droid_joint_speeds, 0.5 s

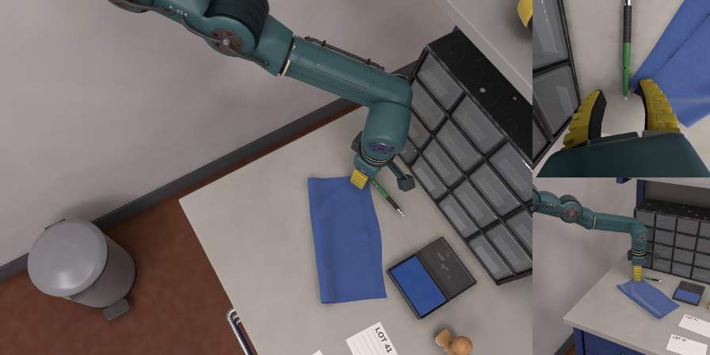R joints -46 15 40 20 10 -71 22, 345 330 15, -6 17 -98, 36 -91 -18, 56. Torso joints 465. Camera 567 -57 863, -34 20 -92, 49 87 1

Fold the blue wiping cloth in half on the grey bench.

[-0.01, -0.23, 0.37, 0.14, -0.06, -0.29, 0.07, 0.40, 0.000]
